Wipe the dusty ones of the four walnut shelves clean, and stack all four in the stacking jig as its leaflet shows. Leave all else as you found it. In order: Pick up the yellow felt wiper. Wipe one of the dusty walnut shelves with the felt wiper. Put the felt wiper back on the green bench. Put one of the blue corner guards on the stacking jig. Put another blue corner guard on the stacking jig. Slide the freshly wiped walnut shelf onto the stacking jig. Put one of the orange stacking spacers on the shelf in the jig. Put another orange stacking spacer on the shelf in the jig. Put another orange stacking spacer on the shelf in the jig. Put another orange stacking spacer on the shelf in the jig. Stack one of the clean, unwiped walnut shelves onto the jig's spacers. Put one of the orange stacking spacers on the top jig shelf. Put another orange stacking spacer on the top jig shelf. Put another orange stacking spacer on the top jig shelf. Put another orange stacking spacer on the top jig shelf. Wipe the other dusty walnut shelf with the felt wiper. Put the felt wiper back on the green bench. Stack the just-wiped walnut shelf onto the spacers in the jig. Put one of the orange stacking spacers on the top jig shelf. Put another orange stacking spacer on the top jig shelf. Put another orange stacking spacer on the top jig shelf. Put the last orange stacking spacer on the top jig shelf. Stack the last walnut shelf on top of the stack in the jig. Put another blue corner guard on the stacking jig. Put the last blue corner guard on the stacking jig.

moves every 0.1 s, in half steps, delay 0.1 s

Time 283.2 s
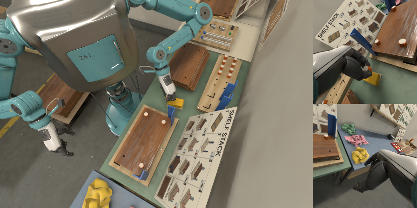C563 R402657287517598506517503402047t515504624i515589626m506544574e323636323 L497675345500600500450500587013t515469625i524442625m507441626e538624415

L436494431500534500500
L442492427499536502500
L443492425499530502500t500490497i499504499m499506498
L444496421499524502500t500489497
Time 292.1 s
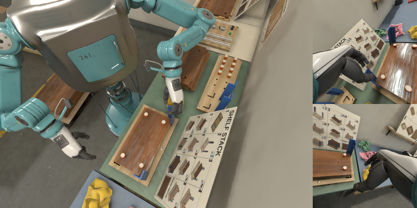C563 R427647281522597512546500411047t515504624i515589626m506544574e343638309 L504646321478597489453500588036t515479625i524428626m506427625e541618410

R500500500
hold
hold
Lt500501500i500497500m500501499
Lt500509501i498488502m499512492
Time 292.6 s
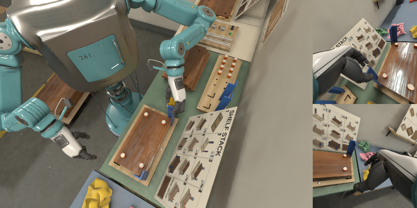C563 R427647281522597511546500411047t515504624i515589626m506544574e343638309 L505647322478597489453500588037t515479625i524427626m506428625e541618410

Lt499520501i496478501m499522478
Lt500525500i495473499m500525460
Lt500524497i494481497m500514463
Li496489497m501506475
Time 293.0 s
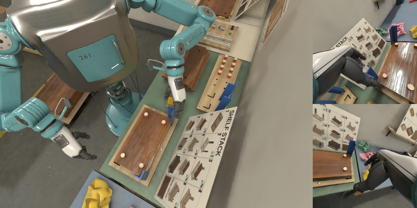C563 R427647281522597511546500411047t515504624i515589626m506544574e343638309 L505647322478597489453500588059t515502626i520402626m505454592e541618410

Li497496498m501501490
Lm500501495
hold
hold
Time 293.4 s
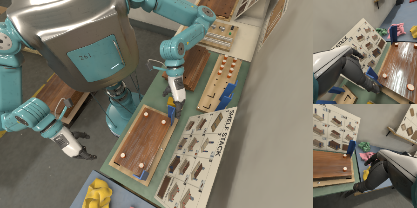C563 R427647281522597511546500411047t515504624i515589626m506544574e343638309 L505647322478597489453500588072t515512623i516395623m506456574e541618410

hold
B499501502
B496507511
B490515524
B485522537
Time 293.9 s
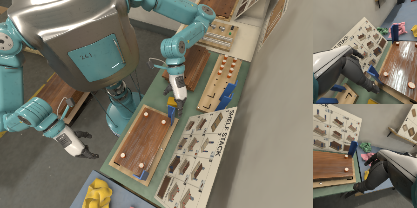C563 R433647284522597513549500413047t515504624i515589626m506544574e348638310 L509647328479597488450500587072t515512623i516395623m506456574e543618418

B480529548
B475534558
B472538565
B470541570
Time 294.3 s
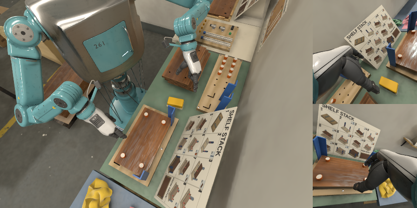C563 R460647306519597516564500423047t515504624i515589626m506544574e372638317 L527647362481597485436500577072t515512623i516395623m506456574e545618456

B469542573
B468542573
B469541571
B472539566
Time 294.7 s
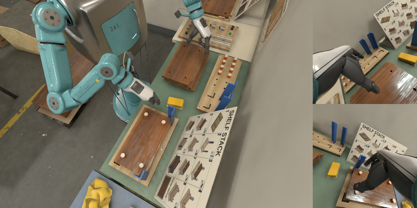C563 R489647341515597520579500439047t515504624i515589626m506544574e401638331 L542647411485597480420500560072t515512623i516395623m506456574e538618506

B475535559
B479529550
B484523540
B489516528
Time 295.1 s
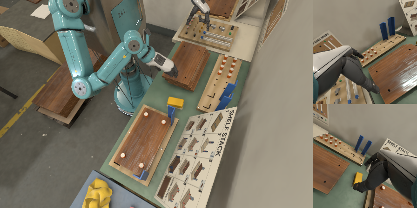C563 R504646369512597522588500453047t515504624i515589626m506544574e419638345 L546646446489597478412500547072t515512623i516395623m506457574e526618540

B494508514
hold
hold
hold
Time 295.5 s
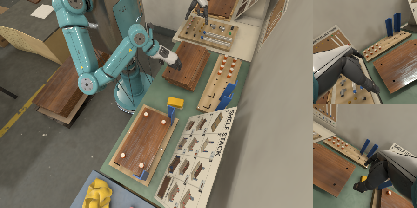C563 R506647373511597522589500455047t515504624i515589626m506544574e421638347 L545647451489597478411500545072t515512623i516395623m506457574e524618545

hold
hold
hold
hold
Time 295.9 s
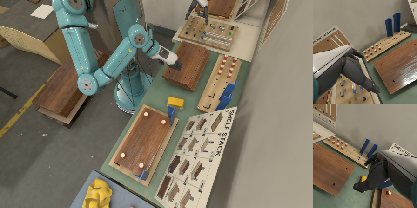C563 R506647373511597522589500455047t515504624i515589626m506544574e421638347 L545647451489597478411500545072t515512623i516395623m506457574e524618545

hold
hold
hold
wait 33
R501512503 L500512500t500490502i499511502
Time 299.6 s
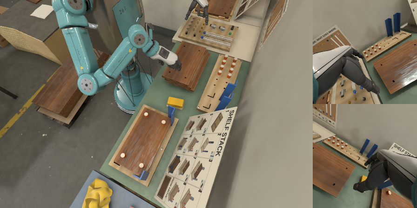C563 R506647373511597522589500455047t515504624i515589626m506544574e421638347 L545647451489597478411500545072t515512623i516395623m506457574e524618545

R502526505 L499526497t500485502i499512502
R502540505 L501538498t500486501i500510501
R502548505 L503546497t500496500i500506500
R504552506 L503552497t500497499i500504500
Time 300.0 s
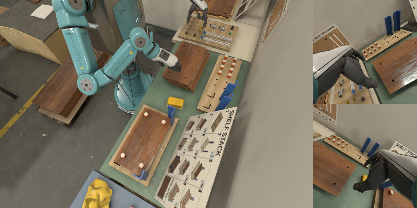C563 R506653374511597522589500455047t515504624i515589626m506544574e419640349 L546653451489597478411500545051t515498625i515407625m506457574e522621545

R508552507 L501554498t500497500i500505501
R507552509 L499552497t500490500i500510500m500500498
R505550508 L499552497t500499500i500501500m501500500
R502550507 L500552496t500502500i500497500m500500501
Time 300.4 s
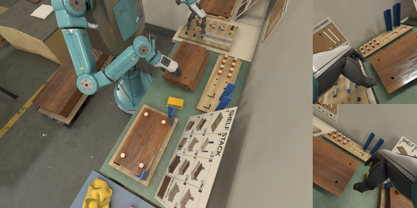C563 R508664376511597522589500455047t515504624i515589626m506544574e416644353 L546664450489597478411500545041t515492625i515416626m506456573e519625545

R500550504 L500552496i500495500m500500501
R500550504 L499550497
R499548502 L498548499
R499544502 L498544499
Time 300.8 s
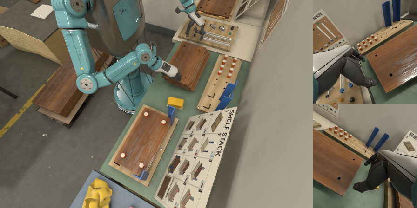C563 R508675377511597522589500455047t515504624i515589626m506544574e412647356 L546675450489597478411500545047t515495625i515411626m506457574e517630544

R501540503 L502540501
R501532503 L502532501
R499524502 L500526500
R498514499 L500514500
